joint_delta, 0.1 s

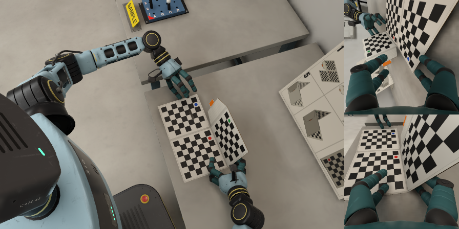R joints 28 38 -56 96 85 -37 37, 463 -7 30, 23 80 -55, 97 -26 2, 58, tips 19 -37 131, 19 37 131, -19 36 131, -19 -37 131. L joints 8 49 -12 82 110 -73 -88, 469 273 62, 21 -83 -51, -12 50 -86, 63, tips 18 43 131, 19 -37 131, -19 -37 131, -19 38 131. Torso joints 767. Base. Camera 236 -164 938, 15 40 -91, 89 -45 -4

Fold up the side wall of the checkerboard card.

R494494495493485517493499t500500500i500499499m500501500r500501501 L489528512569516514560485t501493501i500500500m500500500r500499500 B500500500
